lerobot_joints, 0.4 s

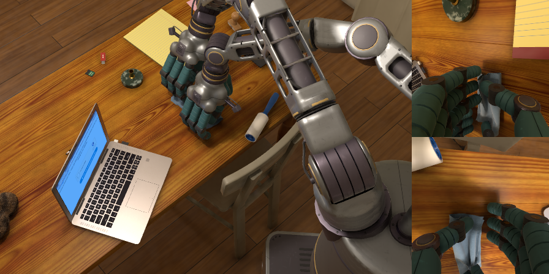R joints -35 95 35 55 -53 59 -62, 480 531 34, -10 9 -99, -74 66 13, 30, tips 0 -30 232, 37 27 235, 0 28 235, -37 27 235. L joints 19 59 -16 74 -34 56 135, 605 631 51, -34 27 -90, 66 -61 -44, 0, tips 0 13 229, 37 -10 233, 0 -15 234, -37 -9 233. Torso joints 146. Camera -635 497 1679, 54 2 -84, 6 -100 2
{"right_j1.pos": -34.9, "right_j2.pos": 95.4, "right_j3.pos": 34.5, "right_j4.pos": 54.9, "right_j5.pos": -52.6, "right_j6.pos": 58.9, "right_j7.pos": -61.8, "right_grip.pos": 15, "right_thumb_x.pos": 0.0, "right_thumb_y.pos": -30.3, "right_thumb_z.pos": 231.9, "right_index_x.pos": 36.8, "right_index_y.pos": 27.3, "right_index_z.pos": 234.8, "right_middle_x.pos": 0.0, "right_middle_y.pos": 27.5, "right_middle_z.pos": 234.7, "right_ring_x.pos": -36.8, "right_ring_y.pos": 27.3, "right_ring_z.pos": 234.5, "left_j1.pos": 19.4, "left_j2.pos": 58.8, "left_j3.pos": -15.8, "left_j4.pos": 74.1, "left_j5.pos": -34.4, "left_j6.pos": 55.9, "left_j7.pos": 135.2, "left_grip.pos": 0, "left_thumb_x.pos": 0.0, "left_thumb_y.pos": 12.9, "left_thumb_z.pos": 229.3, "left_index_x.pos": 36.8, "left_index_y.pos": -10.3, "left_index_z.pos": 232.6, "left_middle_x.pos": 0.0, "left_middle_y.pos": -14.7, "left_middle_z.pos": 234.5, "left_ring_x.pos": -36.8, "left_ring_y.pos": -9.4, "left_ring_z.pos": 232.9, "t1.pos": 145.6}

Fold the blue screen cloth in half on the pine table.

{"right_j1.pos": -34.6, "right_j2.pos": 95.7, "right_j3.pos": 34.6, "right_j4.pos": 54.9, "right_j5.pos": -52.4, "right_j6.pos": 58.6, "right_j7.pos": -62.0, "right_grip.pos": 16, "right_thumb_x.pos": 0.0, "right_thumb_y.pos": -32.8, "right_thumb_z.pos": 233.2, "right_index_x.pos": 36.9, "right_index_y.pos": 27.9, "right_index_z.pos": 234.7, "right_middle_x.pos": 0.0, "right_middle_y.pos": 27.7, "right_middle_z.pos": 234.6, "right_ring_x.pos": -36.9, "right_ring_y.pos": 27.5, "right_ring_z.pos": 234.4, "left_j1.pos": 17.7, "left_j2.pos": 61.4, "left_j3.pos": -17.3, "left_j4.pos": 71.5, "left_j5.pos": -35.2, "left_j6.pos": 59.2, "left_j7.pos": 136.5, "left_grip.pos": 0, "left_thumb_x.pos": 0.0, "left_thumb_y.pos": 10.0, "left_thumb_z.pos": 228.3, "left_index_x.pos": 36.9, "left_index_y.pos": -11.0, "left_index_z.pos": 232.7, "left_middle_x.pos": 0.0, "left_middle_y.pos": -10.4, "left_middle_z.pos": 232.3, "left_ring_x.pos": -36.9, "left_ring_y.pos": -10.1, "left_ring_z.pos": 233.0, "t1.pos": 145.4}
